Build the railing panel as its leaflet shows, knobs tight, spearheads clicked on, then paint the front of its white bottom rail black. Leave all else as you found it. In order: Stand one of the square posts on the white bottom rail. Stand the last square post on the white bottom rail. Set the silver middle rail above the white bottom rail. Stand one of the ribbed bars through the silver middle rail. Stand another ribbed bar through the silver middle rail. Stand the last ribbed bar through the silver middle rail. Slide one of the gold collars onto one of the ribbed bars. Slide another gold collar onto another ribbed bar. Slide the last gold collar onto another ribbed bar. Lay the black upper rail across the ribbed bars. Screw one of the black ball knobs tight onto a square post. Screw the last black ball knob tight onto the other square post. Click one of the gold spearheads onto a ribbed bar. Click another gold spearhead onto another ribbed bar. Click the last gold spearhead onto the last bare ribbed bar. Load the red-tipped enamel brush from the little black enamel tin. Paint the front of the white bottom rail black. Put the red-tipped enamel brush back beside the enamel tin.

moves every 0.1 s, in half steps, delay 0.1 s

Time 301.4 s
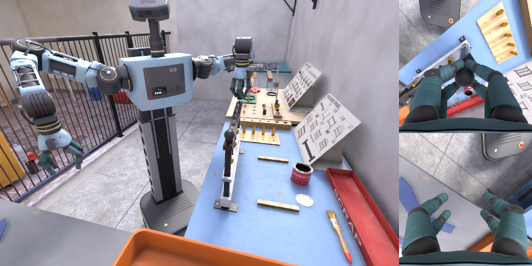C529 R383599384500600501593500536059t519462631i519537631m481537631r481463631e343516442 L548572479501600501576499565000t519506631i519490631m481493631r481510631e565540549

hold
hold
hold
L501506503497500501500
L504514506
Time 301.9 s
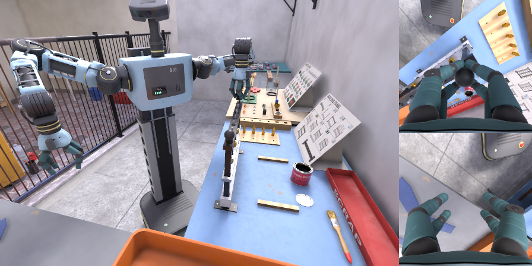C529 R383599384500600501593500536059t519462631i519537631m481537631r481463631e343516442 L547573479500600501576500565000t519506631i519490631m481493631r481510631e566541549

L504520506
L502520505
L499514502t500503500m500499500
L499510502t500504500m500497500
